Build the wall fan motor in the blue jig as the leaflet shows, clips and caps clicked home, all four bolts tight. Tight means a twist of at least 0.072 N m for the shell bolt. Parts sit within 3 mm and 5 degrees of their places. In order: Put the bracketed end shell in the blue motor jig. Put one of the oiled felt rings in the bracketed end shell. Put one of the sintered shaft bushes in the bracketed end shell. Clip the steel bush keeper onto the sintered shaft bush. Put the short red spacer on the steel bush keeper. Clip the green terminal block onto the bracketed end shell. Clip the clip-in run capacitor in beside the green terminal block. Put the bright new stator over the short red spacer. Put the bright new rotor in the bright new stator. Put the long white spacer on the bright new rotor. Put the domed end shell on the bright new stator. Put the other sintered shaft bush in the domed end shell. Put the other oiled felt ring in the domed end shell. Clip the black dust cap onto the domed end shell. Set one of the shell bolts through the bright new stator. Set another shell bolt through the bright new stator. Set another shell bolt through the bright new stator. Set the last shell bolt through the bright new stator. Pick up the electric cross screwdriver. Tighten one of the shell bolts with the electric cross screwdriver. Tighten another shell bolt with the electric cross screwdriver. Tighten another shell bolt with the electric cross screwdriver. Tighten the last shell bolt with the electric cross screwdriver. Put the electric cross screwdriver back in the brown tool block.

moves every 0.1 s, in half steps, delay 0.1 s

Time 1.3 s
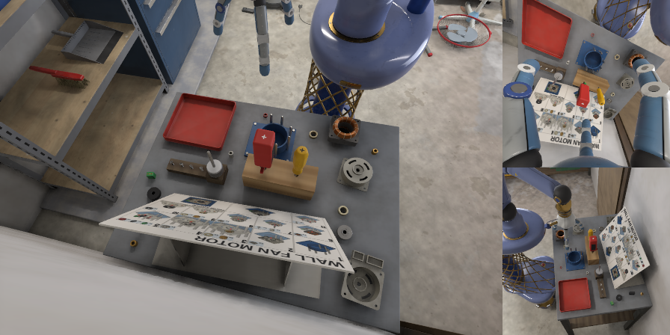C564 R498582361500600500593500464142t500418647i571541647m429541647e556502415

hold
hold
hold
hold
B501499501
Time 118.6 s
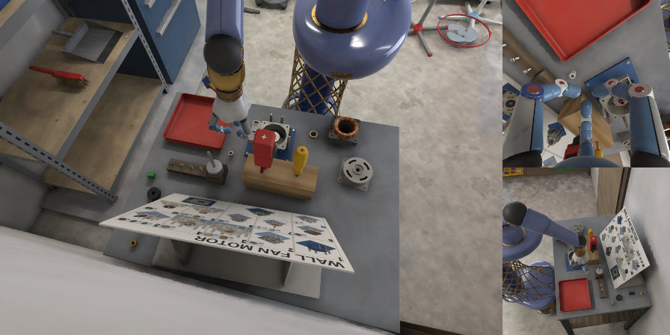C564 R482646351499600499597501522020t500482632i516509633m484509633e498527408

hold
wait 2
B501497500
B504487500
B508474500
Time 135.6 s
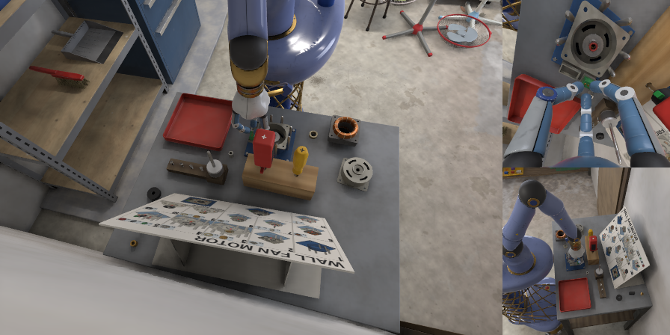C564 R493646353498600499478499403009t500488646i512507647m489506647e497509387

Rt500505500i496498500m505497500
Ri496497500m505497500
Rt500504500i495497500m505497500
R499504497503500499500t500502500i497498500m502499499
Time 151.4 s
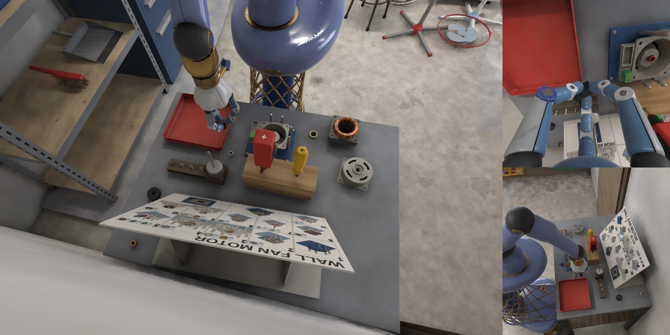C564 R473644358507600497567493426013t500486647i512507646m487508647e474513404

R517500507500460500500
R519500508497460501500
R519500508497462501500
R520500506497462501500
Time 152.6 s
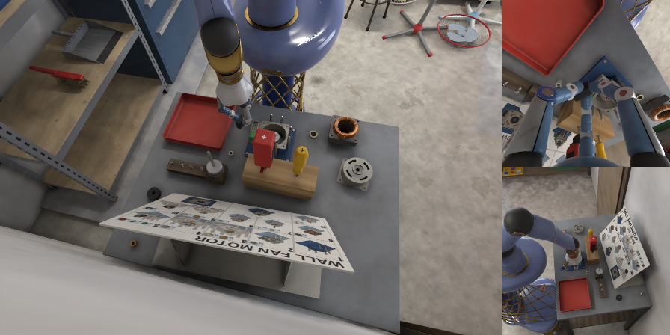C564 R486644362509600499600492503013t500486647i512507646m487508647e473513405

R529506507498464499500
R530508505497466501500
R526512505498476499500
R518516505500486500500
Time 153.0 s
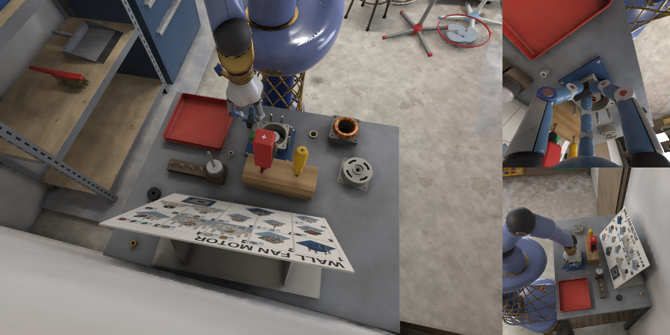C564 R492646363509600500595492529013t500486647i512507646m487508647e473513404

R511512502
hold
R502500501
hold
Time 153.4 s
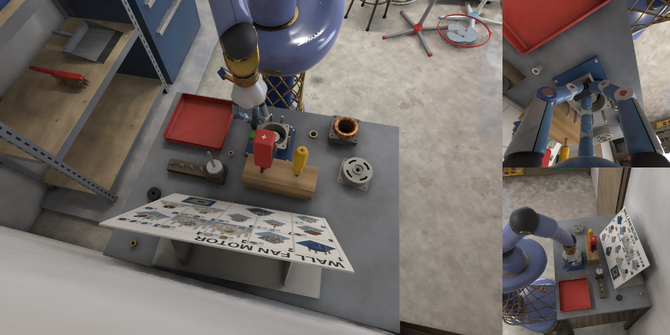C564 R494648363509600500594491532013t500486647i512507646m487508647e474515401

hold
hold
R501504503497502501500
R501506503496502499500
R501506503497502501500
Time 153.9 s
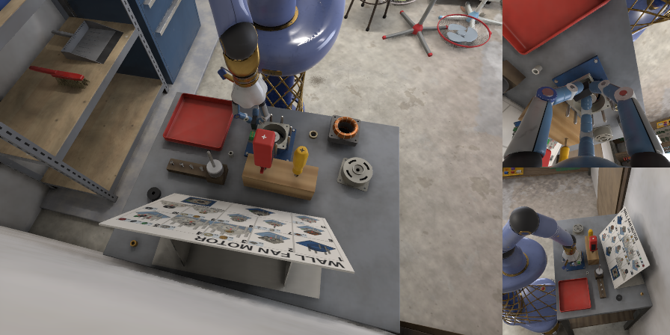C564 R494648364509600500594492532013t500486647i512507646m487508647e474514401

R499504502
R500502500
hold
R500500500
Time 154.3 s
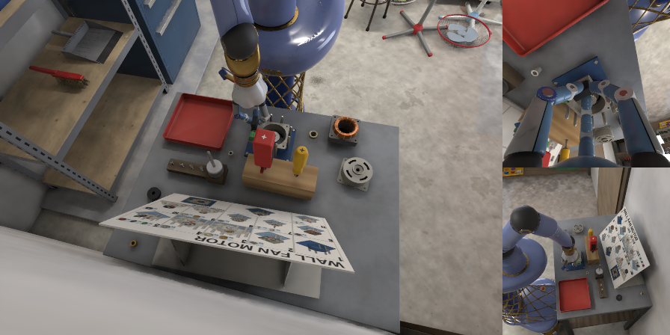C564 R494649364509600498595492531013t500486647i512507646m487508647e475514400

R499502502
R498500503
R498500503
R501500503502500504500
R503500499504500508500
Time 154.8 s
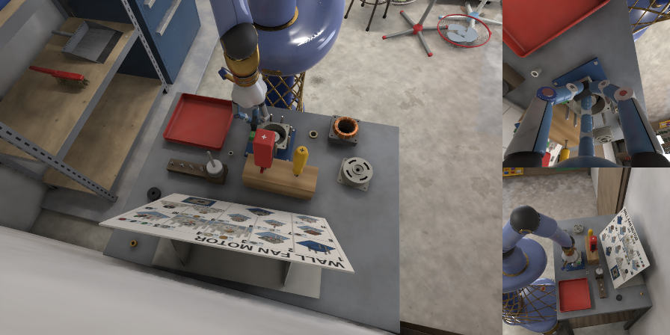C564 R494649364509600498595492531013t500486647i512507646m487508647e475514400

R504500498508500510500
R504502498509500511500
R503502495508500510500
R503502495506500509500
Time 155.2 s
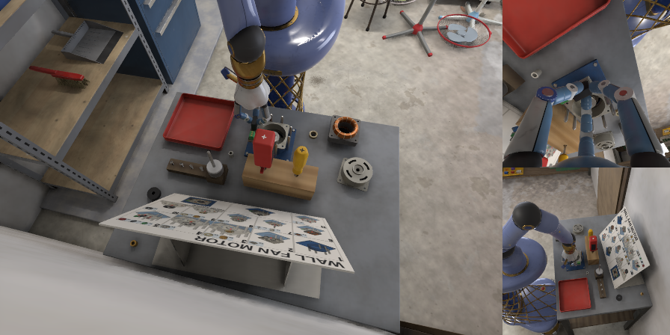C564 R495650364502600503595497531013t500486647i512507646m487508647e479514397

R502502497503500507500
hold
hold
hold
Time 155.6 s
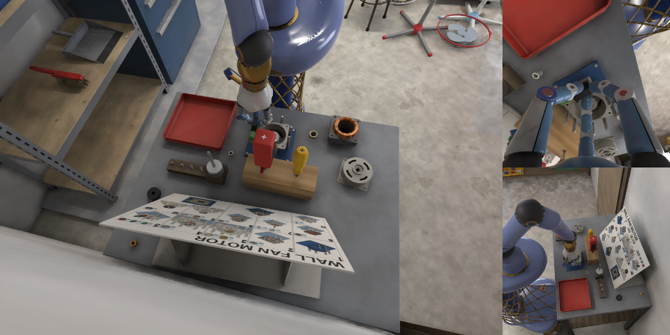C564 R495650364498600506595500531013t500486646i512507646m487508647e482515395

hold
R500502500
R500504500503502499500
R498506499
R498506499t500504499i497498498m505495497
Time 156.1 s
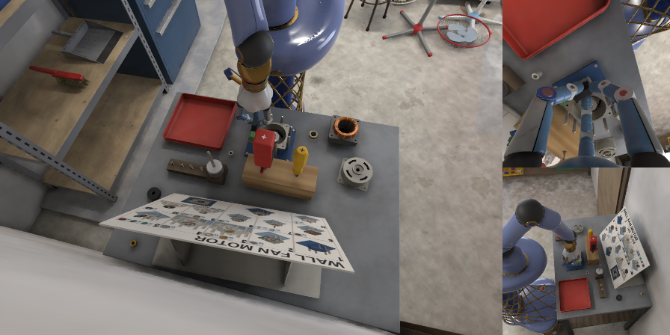C564 R495650364498600507595500530013t500487646i512507646m487508646e482515394

R500506500501500498500t500501499i499499499m501498499
Rt500499500i500501500m499500500
Rt500499500i501501500m499501500
Rt500498500i502501500m498501500
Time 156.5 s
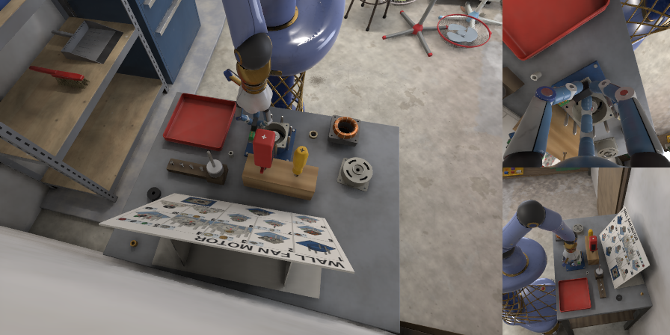C564 R495651364498600507595499530015t500485647i513507646m486509646e481516394

Rt500497500i502501500m497501500
Rt500494500i505503500m495502500
hold
Rm498500500
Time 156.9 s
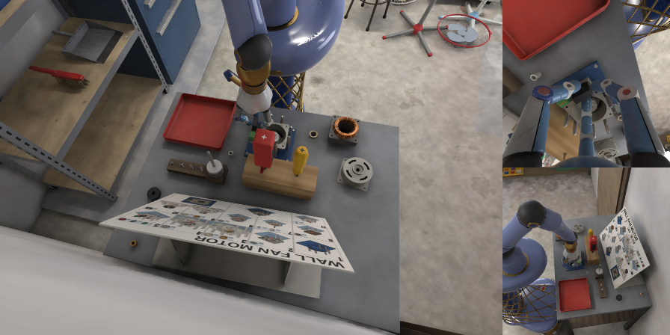C564 R495651364499600507595499530025t500480647i517510646m482511646e481516394

hold
R500496500
R500486500
R499476497
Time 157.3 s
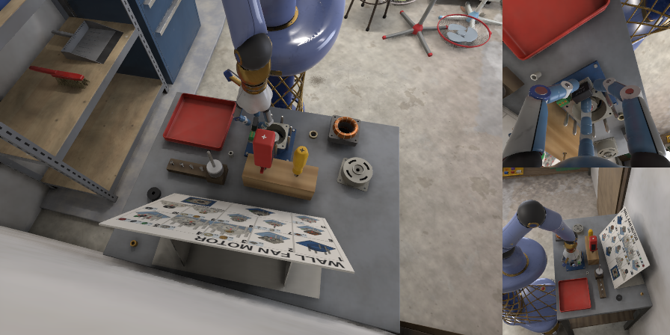C564 R495650364498600507595499530027t500479647i518511646m481511646e481515395

R499476497
R501480498
R500488500
R500494500
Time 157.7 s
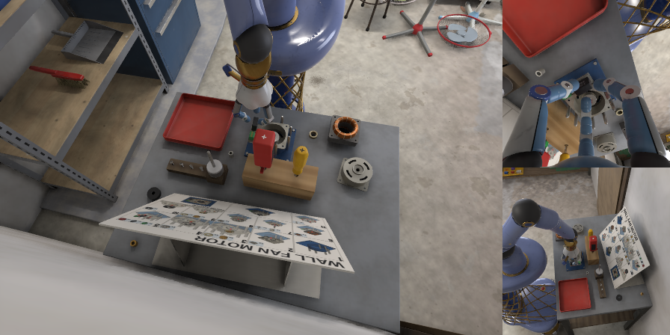C564 R495646363498600507595499530027t500479647i518511646m481511646e481513397

hold
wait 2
Rt500505500i496498500m504498500
hold
Rt500505500i496498500m504498500
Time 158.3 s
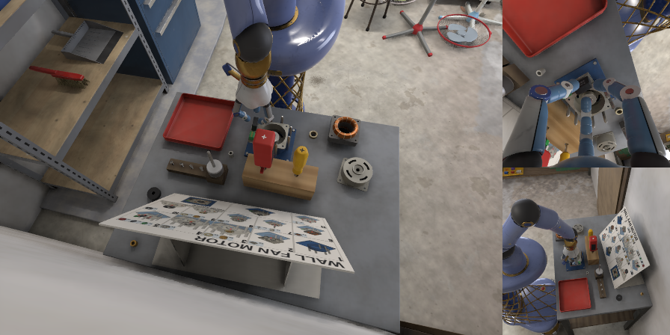C564 R495645363499600507595499530025t500480647i518510646m482510646e481513398

Rt500505500i496497500m504498500
Rt500505500i496497500m504498500
Rt500505500i496497500m504498500
Rt500505500i496498500m504497500
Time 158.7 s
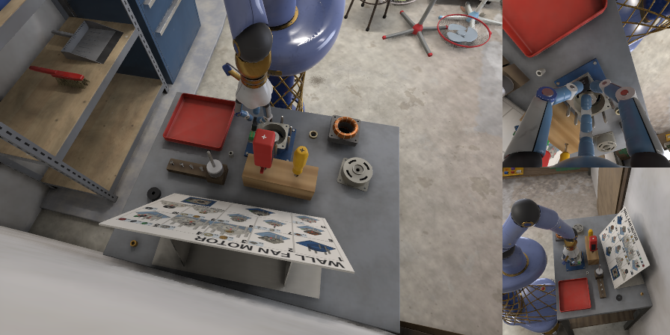C564 R495645363499600507595499530013t500487647i513507647m487508647e481513398

Rt500505500i495498500m504497500
Rt500505500i495498500m505497500
Rt500505500i495497500m505498500
R499500497497500501500i496497500m505497500
